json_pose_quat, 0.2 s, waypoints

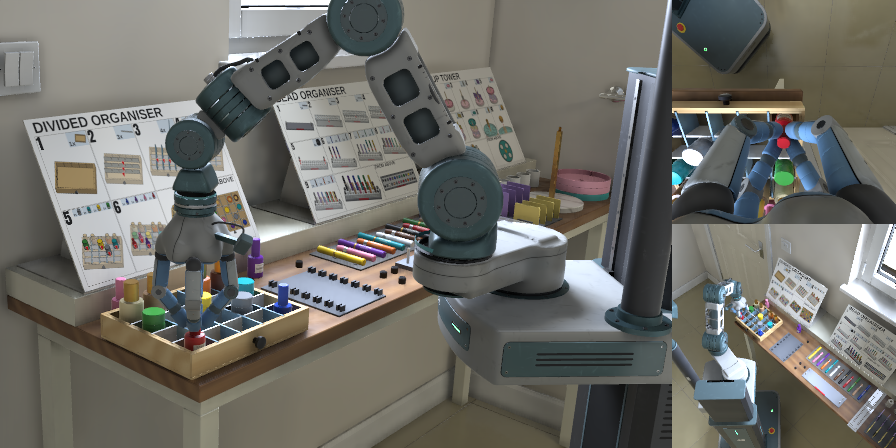R 549 18 83, 0 0 -100, 100 -1 0, 11, tips 0 -16 157, 16 0 157, 0 15 157, -15 0 157. Base. Camera 512 1222 589, -13 -95 -29, -99 12 5
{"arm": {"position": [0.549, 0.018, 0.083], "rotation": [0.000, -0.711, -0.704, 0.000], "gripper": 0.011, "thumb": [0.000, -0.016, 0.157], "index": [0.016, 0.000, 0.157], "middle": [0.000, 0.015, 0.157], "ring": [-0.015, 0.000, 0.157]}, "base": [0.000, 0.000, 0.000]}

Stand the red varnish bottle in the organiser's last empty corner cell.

{"arm": {"position": [0.548, 0.017, 0.074], "rotation": [-0.001, -0.711, -0.704, -0.001], "gripper": 0.000, "thumb": [0.000, -0.005, 0.152], "index": [0.000, 0.000, 0.148], "middle": [0.000, -0.003, 0.148], "ring": [0.001, 0.000, 0.148]}}
